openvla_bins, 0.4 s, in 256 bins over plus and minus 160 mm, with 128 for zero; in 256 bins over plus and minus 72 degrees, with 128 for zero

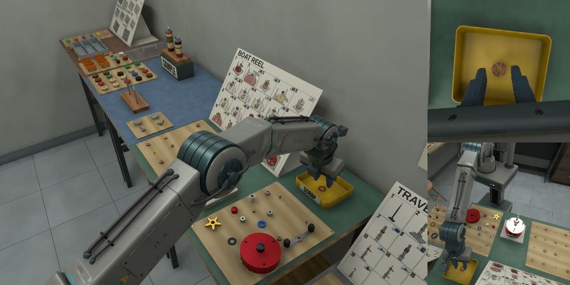R 322 109 965, 30 60 74, 68 42 -61, 33. Camera 731, -5 -79 -61

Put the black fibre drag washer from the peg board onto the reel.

90 134 103 128 135 135 76
